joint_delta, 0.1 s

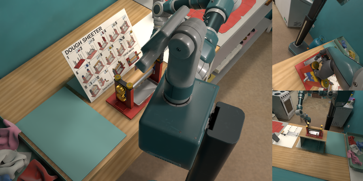R joints 28 102 -64 92 136 -75 -130, 257 -477 196, -1 0 -100, -24 97 0, 18, tips 7 23 124, 24 68 126, 6 44 69, -10 42 61, -22 41 55. Torso joints 843. Base. Camera -39 460 1220, 25 -55 -80, -91 -41 0

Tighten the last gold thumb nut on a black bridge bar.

R500500500500500500500489t490509500i508492499m500500500r500500500l500500500 B500500500
